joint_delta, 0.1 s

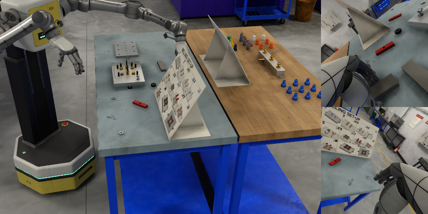R joints 56 74 -25 111 -109 90 -138, 580 -300 261, 0 0 -100, 100 0 0, 104, tips 9 -10 133, 25 112 135, 7 113 135, -11 113 131. L joints 57 56 -51 66 101 -56 -40, 768 384 17, 2 -3 -100, -65 76 -4, 46, tips 14 -20 134, 25 -82 135, 7 -81 135, -11 -43 71. Torso joints 706. Base. Camera 1725 -1398 1035, -44 72 -54, 85 52 0

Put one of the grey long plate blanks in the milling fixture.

R500500500499500500500500 L500499500498500501499498t500498500i500501500m500502500r500500500 B500500500
